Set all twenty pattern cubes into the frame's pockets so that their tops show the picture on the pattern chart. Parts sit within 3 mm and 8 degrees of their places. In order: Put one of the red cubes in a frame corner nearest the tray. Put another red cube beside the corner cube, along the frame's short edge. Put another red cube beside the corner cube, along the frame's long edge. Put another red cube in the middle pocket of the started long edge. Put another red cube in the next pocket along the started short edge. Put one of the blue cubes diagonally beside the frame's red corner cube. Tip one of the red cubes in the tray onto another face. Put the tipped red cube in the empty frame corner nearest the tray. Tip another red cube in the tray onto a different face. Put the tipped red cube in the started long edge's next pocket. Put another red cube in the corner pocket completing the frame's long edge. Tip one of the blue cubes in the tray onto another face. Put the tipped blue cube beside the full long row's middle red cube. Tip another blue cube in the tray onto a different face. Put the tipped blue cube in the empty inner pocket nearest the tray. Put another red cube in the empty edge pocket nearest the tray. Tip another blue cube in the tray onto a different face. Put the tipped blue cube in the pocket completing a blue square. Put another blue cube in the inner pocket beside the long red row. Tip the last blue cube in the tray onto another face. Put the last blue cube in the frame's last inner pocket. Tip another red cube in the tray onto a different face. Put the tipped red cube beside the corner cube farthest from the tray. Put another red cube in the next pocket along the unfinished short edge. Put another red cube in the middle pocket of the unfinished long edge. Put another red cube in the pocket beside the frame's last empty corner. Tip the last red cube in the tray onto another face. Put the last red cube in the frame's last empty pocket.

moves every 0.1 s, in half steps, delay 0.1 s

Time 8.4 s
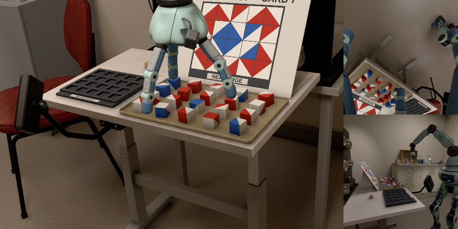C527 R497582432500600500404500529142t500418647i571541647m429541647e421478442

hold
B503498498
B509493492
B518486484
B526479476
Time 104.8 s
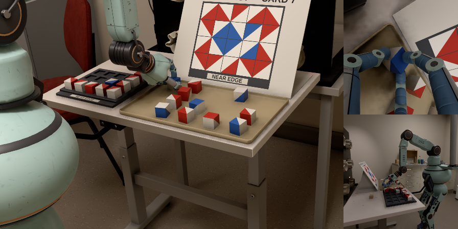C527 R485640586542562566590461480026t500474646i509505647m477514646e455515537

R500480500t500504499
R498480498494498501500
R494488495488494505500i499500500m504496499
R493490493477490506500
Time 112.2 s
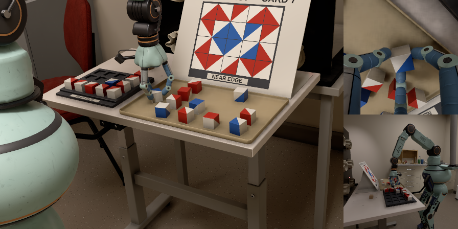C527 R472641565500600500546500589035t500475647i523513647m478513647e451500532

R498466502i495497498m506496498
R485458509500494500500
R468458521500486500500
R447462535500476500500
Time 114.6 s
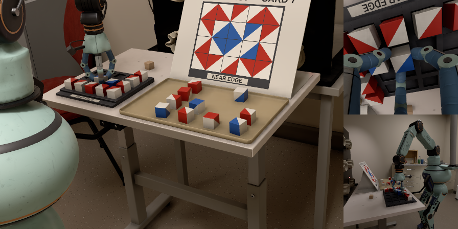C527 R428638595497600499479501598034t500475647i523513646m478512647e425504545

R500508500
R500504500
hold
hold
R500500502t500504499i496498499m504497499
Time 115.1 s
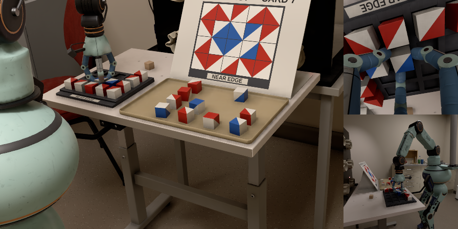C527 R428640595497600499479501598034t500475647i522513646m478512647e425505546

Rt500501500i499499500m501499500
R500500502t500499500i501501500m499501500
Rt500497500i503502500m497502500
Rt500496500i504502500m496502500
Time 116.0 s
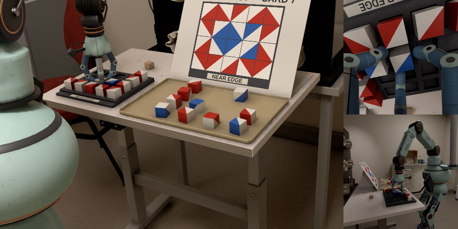C527 R428640595497600499479501598044t500470647i526515647m474515647e425506546

R502454498500502498500
R517458491502508496500
R538476483507516495500
R565484474513528493500m500501500
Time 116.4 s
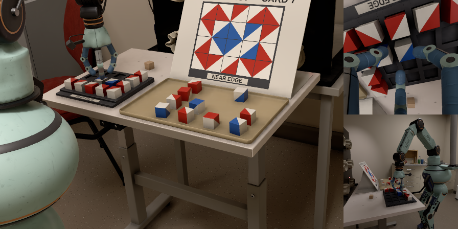C527 R431632594499600501484499599044t500470647i526515647m474515647e425500543

R586486463519538492500i500501500
R602488455523546490500
R613490452525552492500
R619492448529554495500
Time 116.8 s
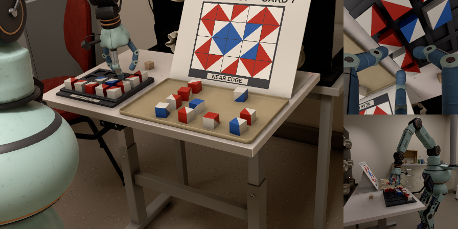C527 R450629586507599514513485598044t500470647i526515647m474515647e432493536

R619494448530554497500
R619496448532554501500
R621496449534554505500
R623498449536554507500
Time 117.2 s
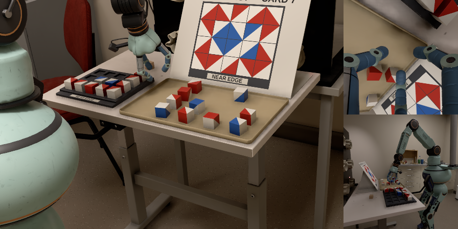C527 R476628576517593532550464579044t500470647i526516647m474516647e445490527

R623500449537554509500
R623504449541552512500
R621506449543550514500
R619508448545546516500
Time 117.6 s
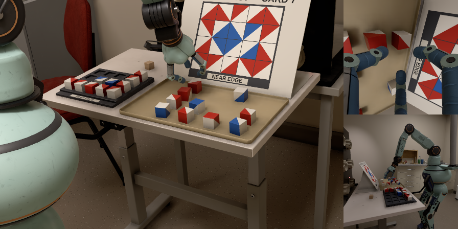C527 R502629565525583549578453540044t500470647i526516647m474516647e461493518

R617512448547542516500
R605514453545536514500
R588514462539528512500
R563514473527518508500
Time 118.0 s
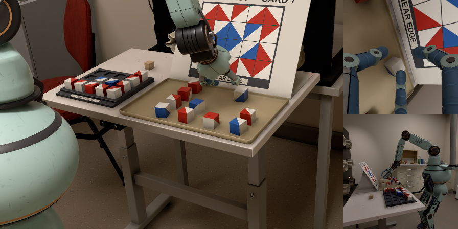C527 R526631555533568566590457500044t500470647i526516647m474516647e478504507

R538514483516510505500
R517510491508506503500
hold
hold
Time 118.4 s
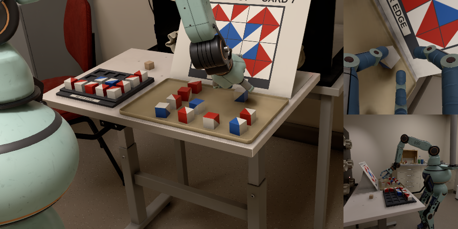C527 R534633552535562571591461489044t500470647i526516647m474516647e484511502

R500500502
R500504502
R500520504500502500500
R501534506500504500500
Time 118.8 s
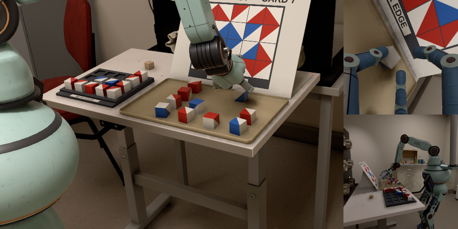C527 R534633553535562570591461489044t500470647i526516647m474516647e484511502

R503536508
R501530506
R502516502
hold
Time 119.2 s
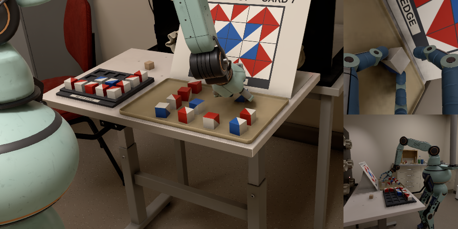C527 R534641554536562570591461487044t500470647i526516647m474516647e486518504

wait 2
Rt500506500i496497500m505497500
hold
Rt500506500i496497500m505497500
Rt500501500i496497500m501499500
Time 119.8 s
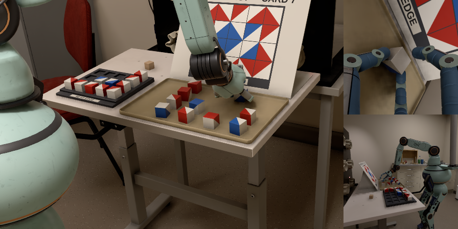C527 R534641554536562570591461487037t500474647i523514647m477514647e486518504

Ri496497500
Ri496497500m500499499
Rt500501499i495498500
Ri495498500
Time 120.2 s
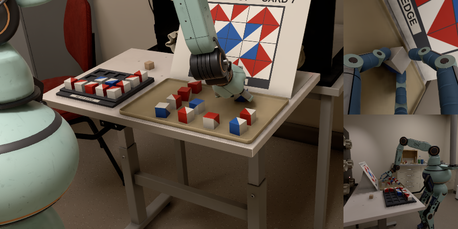C527 R534641554536562570591461487034t500474647i519511647m477514647e486518504

Ri495498500
Ri495497500
Ri495497500
Ri495497500
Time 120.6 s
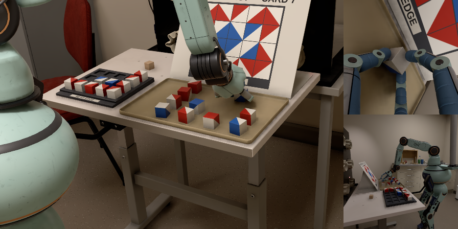C527 R534641554536562570591461487030t500474647i514508647m476514647e486518504

Ri495497500
Rt500502499i498499499m502498499
Rt500505498i495497496m507496497
Ri496497497m506496498
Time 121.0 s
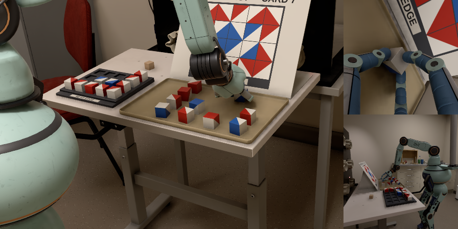C527 R534641554536562570591461487027t500474647i510506648m476514647e486518504

R500494500t500504499
R498484500
R498478500494500497500i497499498
R496484500486498497500i499500500m504496499
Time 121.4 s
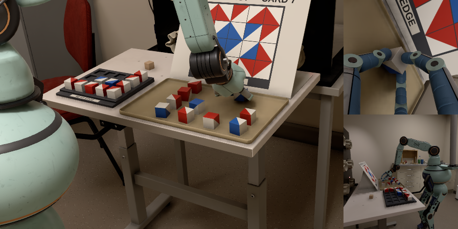C527 R534639554536562570591461487024t500475646i508505646m478514647e486517504

R492490499472492494500
R488492501459486492500m504496498
R484492501449482491500
R482494500441480491500i499499499m504495498
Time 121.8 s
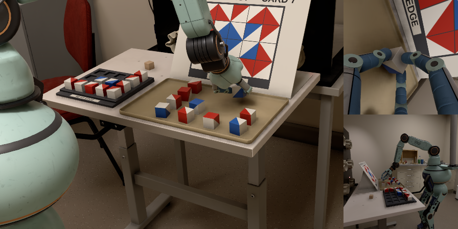C527 R532637553536573559589455501024t500475646i508505646m478514647e481509506

R480496500437478490500t500504499i498499499m505495498
R480498502436476494500
R480500502436476496500t500505498
R482502500438476500500m505495498
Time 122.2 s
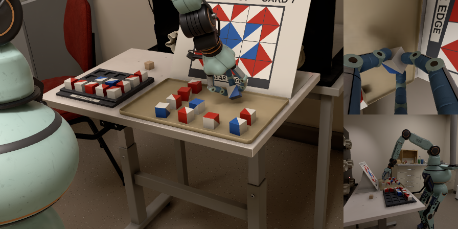C527 R528636553534590528583458535024t500475647i508505646m478513647e472503514

R480504500439476505500
R478506502441478509500
R480508502441480511500
R480510502443482513500
